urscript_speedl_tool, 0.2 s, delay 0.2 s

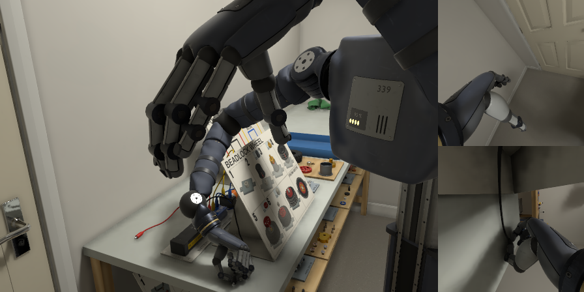R 12 599 754, -3 78 -62, 100 -1 -5, 1, tips 18 34 106, 19 57 107, 6 43 67, -10 40 60, -21 39 54. L 3 98 311, 0 100 0, 89 0 45, 96, tips 15 12 123, 21 -106 124, 4 -106 125, -13 -107 122, -28 -104 102. Camera 600, -1 31 95, 100 4 0

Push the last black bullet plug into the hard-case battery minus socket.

speedl(in_tool([-0.013, -0.040, -0.084, -0.07, 0.27, 0.37]), a=5) # right
rq_move(255) # right
set_thumb([-0.004, -0.024, 0.009]) # right
set_index([-0.007, 0.024, 0.014]) # right
set_middle([0.000, 0.005, -0.004]) # right
set_ring([-0.004, 0.005, -0.009]) # right
set_little([0.000, 0.000, 0.000]) # right
speedl(in_tool([0.000, 0.000, 0.000, 0.00, 0.00, 0.00]), a=5) # left
rq_move(0) # left
set_thumb([0.000, 0.000, 0.000]) # left
set_index([0.000, 0.000, 0.000]) # left
set_middle([0.000, 0.000, 0.000]) # left
set_ring([0.000, 0.000, 0.000]) # left
set_little([0.000, 0.000, 0.000]) # left
